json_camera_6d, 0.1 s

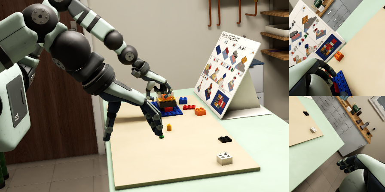R -25 72 784, 8 96 27, 97 -14 20, 81, tips 13 -10 103, 18 89 104, 3 89 105, -11 90 102. L 54 14 1436, 9 96 26, -96 15 -24, 23, tips 14 -15 90, 14 -64 91, 6 -36 62, -8 -34 55. Base. Camera 490, -8 -96 -27
{"right": {"position": [-0.025, 0.072, 0.784], "rotation": [-0.229, -0.244, 0.942, 0.970, -0.138, 0.200], "gripper": 0.081, "thumb": [0.013, -0.010, 0.103], "index": [0.018, 0.089, 0.104], "middle": [0.003, 0.089, 0.105], "ring": [-0.011, 0.090, 0.102]}, "left": {"position": [0.054, 0.014, 1.436], "rotation": [0.269, 0.230, -0.935, -0.959, 0.154, -0.238], "gripper": 0.023, "thumb": [0.014, -0.015, 0.090], "index": [0.014, -0.064, 0.091], "middle": [0.006, -0.036, 0.062], "ring": [-0.008, -0.034, 0.055]}, "base": [0.000, 0.000, 0.000]}

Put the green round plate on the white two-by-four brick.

{"right": {"position": [-0.025, 0.072, 0.784], "rotation": [-0.229, -0.245, 0.942, 0.970, -0.138, 0.200], "gripper": 0.081, "thumb": [0.013, -0.010, 0.103], "index": [0.018, 0.089, 0.104], "middle": [0.003, 0.089, 0.105], "ring": [-0.011, 0.090, 0.102]}, "left": {"position": [0.054, 0.039, 1.390], "rotation": [0.227, 0.238, -0.944, -0.970, 0.143, -0.197], "gripper": 0.023, "thumb": [0.013, -0.015, 0.090], "index": [0.014, -0.064, 0.091], "middle": [0.006, -0.036, 0.061], "ring": [-0.008, -0.034, 0.055]}, "base": [0.000, 0.000, 0.000]}
